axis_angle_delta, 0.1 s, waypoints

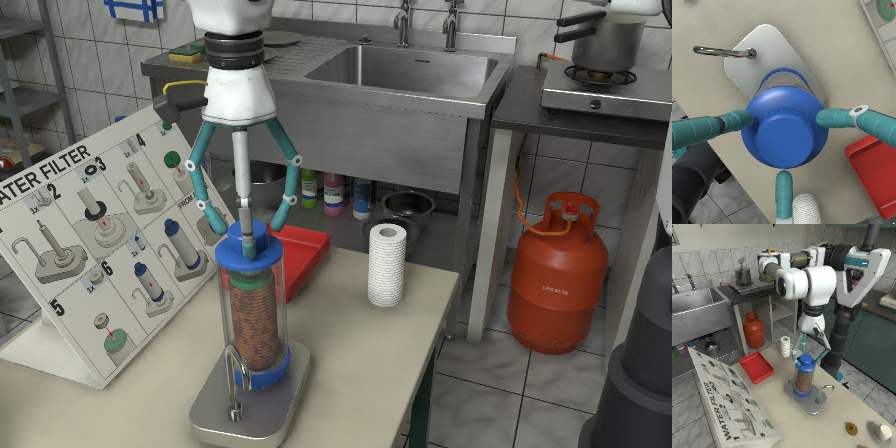R 512 104 245, 0 0 -100, 41 -91 0, 61, tips 0 -37 199, 32 19 199, -32 19 200. Camera 229 685 618, 25 -83 -49, -96 -29 0

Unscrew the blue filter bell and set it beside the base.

position: 0.0 0.0 -0.1; rotation: 0.01 -0.01 -1.00 47.8; gripper: 6.2; thumb: 0.0 0.0 0.0; index: 0.1 0.0 0.0; middle: 0.0 0.0 0.0
